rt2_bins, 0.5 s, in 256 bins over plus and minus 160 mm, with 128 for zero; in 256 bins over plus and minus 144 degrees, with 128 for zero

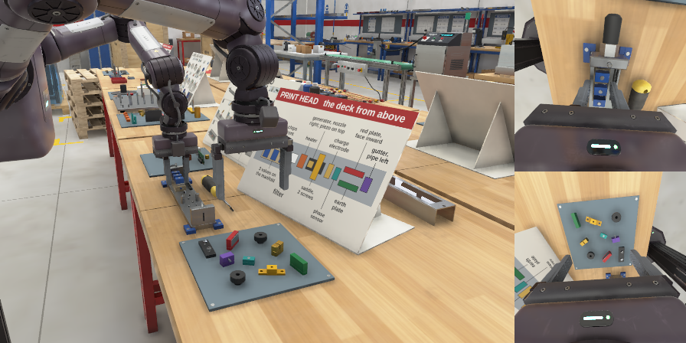R 474 -365 1057, 0 0 -100, -100 0 0, 110. L 415 49 934, 0 0 -100, 100 1 0, 36. Base. Camera 230 -995 1329, 35 87 -34, 93 -37 0

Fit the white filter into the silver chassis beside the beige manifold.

0 128 128 128 128 128 128 0 137 147 167 128 128 128 186 128 128 128
